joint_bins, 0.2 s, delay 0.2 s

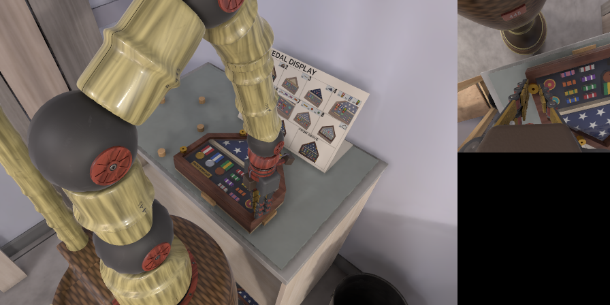R joints 3 -2 48 117 0 17 -164, 380 -16 110, 0 0 -100, 31 95 0, 23. Torso joints 340. Base. Camera -62 -291 909, 51 44 -74, 65 -76 0

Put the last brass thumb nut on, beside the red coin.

128 128 128 128 130 127 192 35 128 128 128 128
